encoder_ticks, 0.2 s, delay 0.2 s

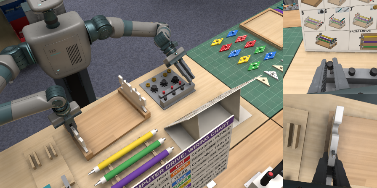R joints 101 34 -90 116 -80 91 -108, 521 -126 941, 0 0 -100, -16 99 0, 12. L joints -10 65 26 137 41 -80 -135, 536 533 951, 79 21 -57, 26 -97 0, 16. Torso joints 605. Base. Camera 1225 -96 1902, -59 28 -76, 49 87 -6
3192,2439,1019,3368,1137,3086,824,12,1936,2783,2340,3607,2513,1142,516,16,605,0,0,2048

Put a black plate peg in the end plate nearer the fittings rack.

3193,2441,1021,3370,1138,3084,825,0,1993,2847,2343,3611,2597,1086,575,0,604,0,0,2048
